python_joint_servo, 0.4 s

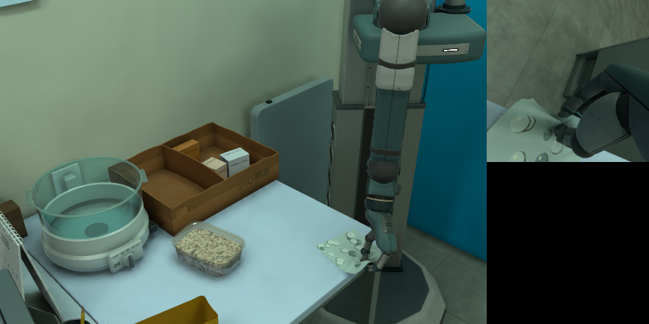R joints 15 81 106 -35 -46, 451 -117 729, -11 -42 -90, 89 37 -28, 0, tips 14 42 120, 21 53 122, 4 56 122. Torso joints 812. Camera 1446 -367 1600, -86 -3 -51, -2 100 -3
arm.servo_j([0.256, 1.420, 1.853, -0.608, -0.810])
arm.gripper.move(0.000)
arm.move_thumb(0.014, 0.042, 0.120)
arm.move_index(0.021, 0.053, 0.122)
arm.move_middle(0.004, 0.056, 0.122)
torso.move(0.812)

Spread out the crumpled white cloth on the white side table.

arm.servo_j([0.258, 1.531, 1.938, -1.109, -0.865])
arm.move_thumb(0.019, 0.062, 0.112)
arm.move_index(0.020, 0.040, 0.117)
arm.move_middle(0.004, 0.051, 0.121)
